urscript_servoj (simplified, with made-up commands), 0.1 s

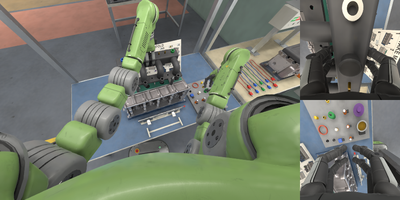R joints 37 -12 83 40 123 144 -93, 433 -459 228, 0 0 -100, -100 2 0, 12, tips 18 -14 147, 18 14 146, -18 14 147, -18 -14 147. L joints -27 60 11 46 110 159 -36, 627 -75 338, 1 1 -100, 99 13 1, 63, tips 18 41 146, 18 -38 146, -18 -38 146, -18 40 146. Torso joints 724. Base. Camera 99 -13 830, 44 -6 -89, -14 -99 0
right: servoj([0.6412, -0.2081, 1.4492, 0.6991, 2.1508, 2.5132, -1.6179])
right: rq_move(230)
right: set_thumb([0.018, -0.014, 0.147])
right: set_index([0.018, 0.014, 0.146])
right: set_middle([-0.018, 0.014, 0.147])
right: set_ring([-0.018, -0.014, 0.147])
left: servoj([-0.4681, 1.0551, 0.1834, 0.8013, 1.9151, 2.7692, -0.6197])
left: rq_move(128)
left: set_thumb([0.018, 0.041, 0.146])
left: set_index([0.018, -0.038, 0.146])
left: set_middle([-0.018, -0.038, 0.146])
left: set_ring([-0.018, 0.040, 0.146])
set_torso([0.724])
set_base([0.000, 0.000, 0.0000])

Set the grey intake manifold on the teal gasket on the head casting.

right: servoj([0.6409, -0.2142, 1.4537, 0.7020, 2.1499, 2.5151, -1.6189])
left: servoj([-0.4821, 1.1222, 0.0716, 0.8154, 1.9910, 2.6978, -0.4929])
left: rq_move(158)
left: set_thumb([0.018, 0.006, 0.136])
left: set_index([0.018, 0.014, 0.123])
left: set_middle([-0.018, 0.014, 0.123])
left: set_ring([-0.018, -0.014, 0.122])
